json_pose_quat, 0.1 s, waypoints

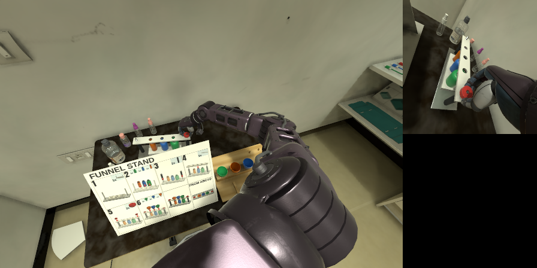R 501 -319 127, 0 0 -100, 87 49 0, 19, tips 10 23 104, 20 56 105, 6 54 105, -8 34 48, -18 35 43. Base. Head -42 52. Camera 106 -55 741, 45 -41 -79, -68 -74 0
{"arm": {"position": [0.501, -0.319, 0.127], "rotation": [0.000, -0.507, -0.862, 0.000], "gripper": 0.019, "thumb": [0.010, 0.023, 0.104], "index": [0.020, 0.056, 0.105], "middle": [0.006, 0.054, 0.105], "ring": [-0.008, 0.034, 0.048], "little": [-0.018, 0.035, 0.043]}, "base": [0.000, 0.000, 0.000], "head": [-0.741, 0.914]}

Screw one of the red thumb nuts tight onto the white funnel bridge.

{"arm": {"position": [0.501, -0.317, 0.128], "rotation": [0.001, -0.598, -0.801, -0.001], "gripper": 0.004, "thumb": [0.016, 0.047, 0.096], "index": [0.018, 0.044, 0.102], "middle": [0.005, 0.045, 0.101], "ring": [-0.008, 0.035, 0.047], "little": [-0.018, 0.034, 0.043]}, "base": [0.001, 0.001, 0.000], "head": [-0.724, 0.912]}
